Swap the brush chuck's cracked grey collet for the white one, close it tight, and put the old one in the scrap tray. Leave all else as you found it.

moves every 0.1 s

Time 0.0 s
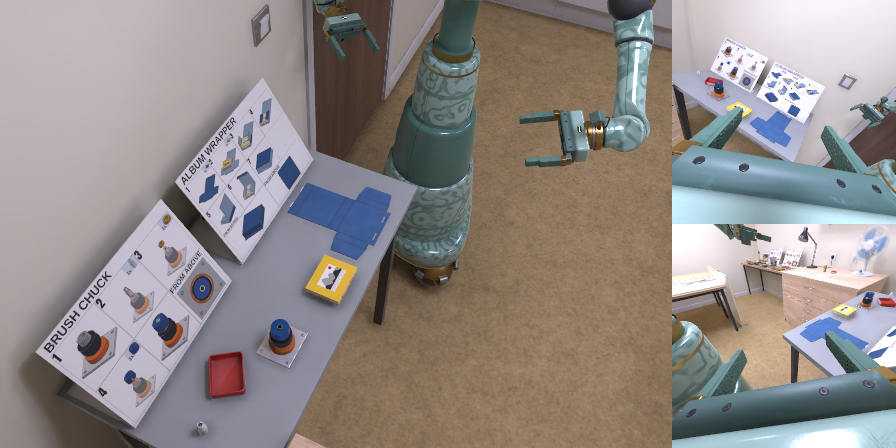C553 R522773608545529416416483449110e539703678 L608741491403521509507488599110e665688545

hold
L499499500
L497499498498500500500
L492497495496499500500
L486495492494498501500e500500499
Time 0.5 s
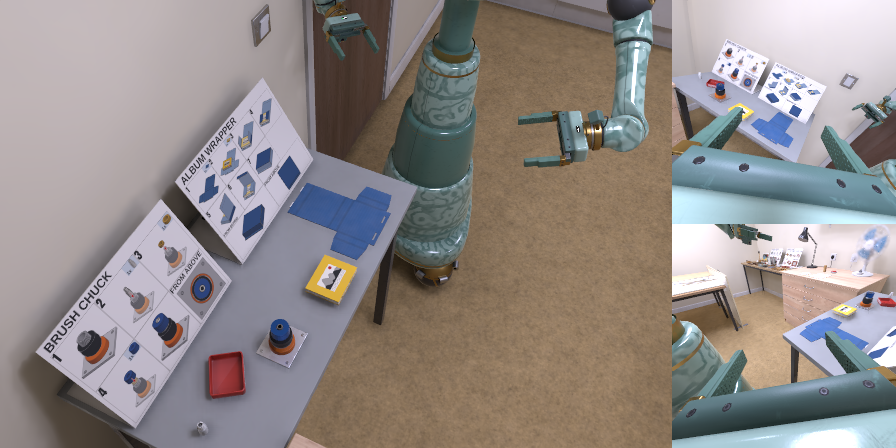C553 R522773608545529416416483449110e539703678 L606741490403522508506491599110e664688545

L481493489491497501500e500499498
L476490486489496501500e499500498
L471487484488495502500e497500498
L466484483488494503500e497500497
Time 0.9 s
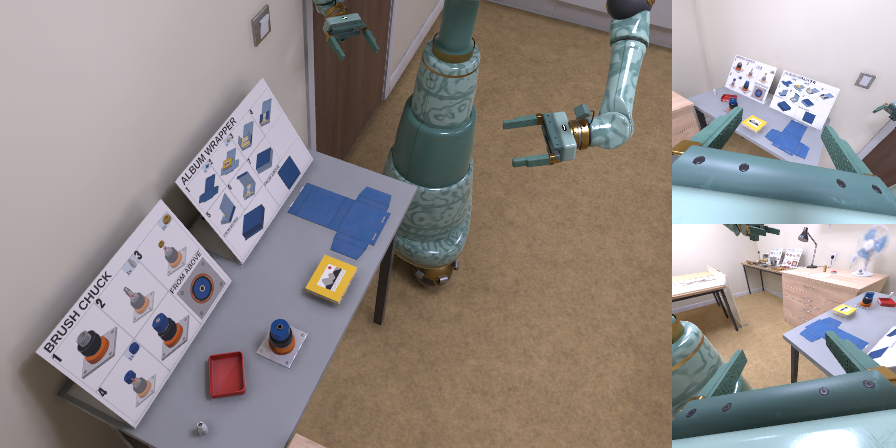C553 R522773608545529416416483449110e538703678 L596737484402520500501506600110e663688544

L462481482488493503500e497500497
L460478483488491503500e498500497
L458475485490489504500e498500498
L458474489492488504500e497500498
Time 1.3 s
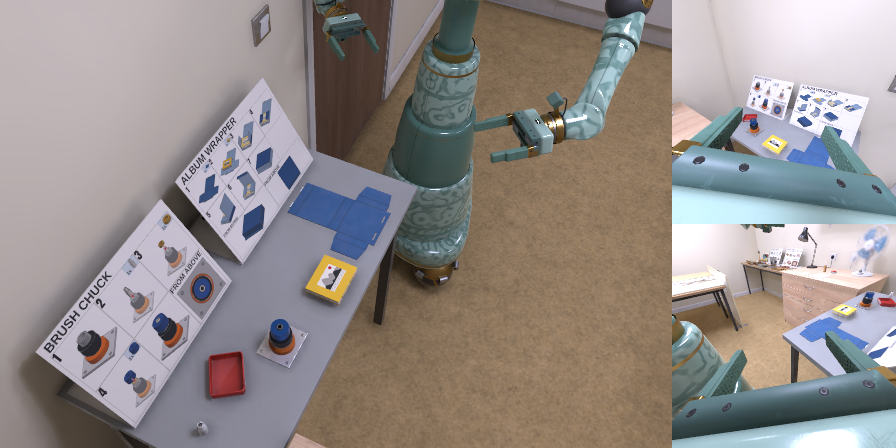C553 R522773608545529416416483449110e539703678 L578728477402513484488523597110e662688542

L458475493495488503500e497500497
L460477498498488502500e497499497
L462481504502488501500e497500497
L464486511505489500500e497500497
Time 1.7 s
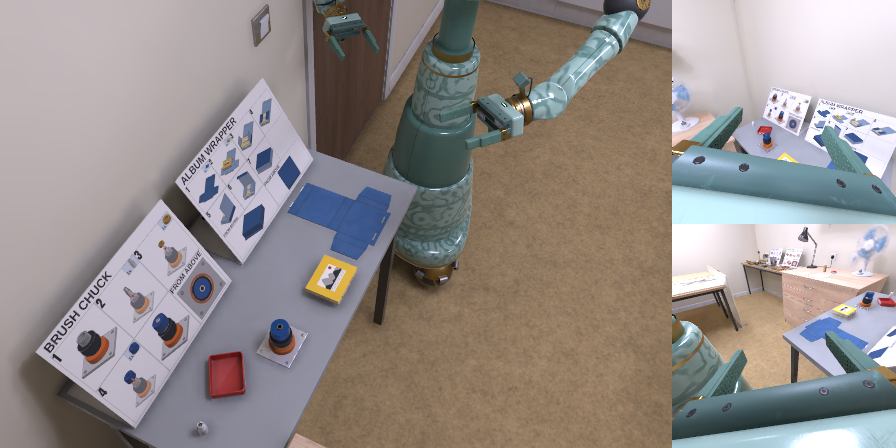C553 R522773608545529416416483449110e539703678 L560718476406510467470525592110e660687541

L468493518508490497500e497500497
L472499525510492494500
L475504532512494492500e497499497
L480509538513497489500e497498496
